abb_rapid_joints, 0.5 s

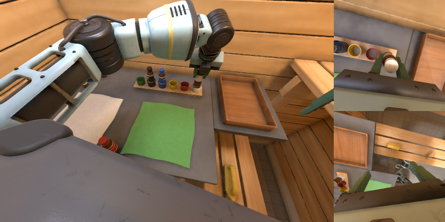R joints 149 58 -89 122 115 -102 -58, 400 -255 1022, 0 0 -100, -82 -57 0, 110. L joints 128 8 -92 69 77 -84 71, 657 30 905, 34 6 -94, 17 -99 0, 33. Torso joints 330. Base. Head 20 54. Camera 207 25 1220, 55 20 -81, 34 -94 0
T_ROB_R: MoveAbsJ [148.9,58.0,-89.0,122.0,114.7,-102.0,-58.0], vmax, fine, tool0;
T_ROB_R: g_MoveTo 110.0;
T_ROB_L: MoveAbsJ [127.6,8.3,-91.8,68.8,76.6,-84.3,70.9], vmax, fine, tool0;
T_ROB_L: g_MoveTo 33.2;
Set_torso [330.2];
Set_base [0.0,0.0,0.0];
Set_head [20.0,54.5];

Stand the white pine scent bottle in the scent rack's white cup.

T_ROB_L: MoveAbsJ [127.2,8.6,-91.9,69.5,76.2,-84.1,71.3], vmax, fine, tool0;
T_ROB_L: g_MoveTo 0.0;
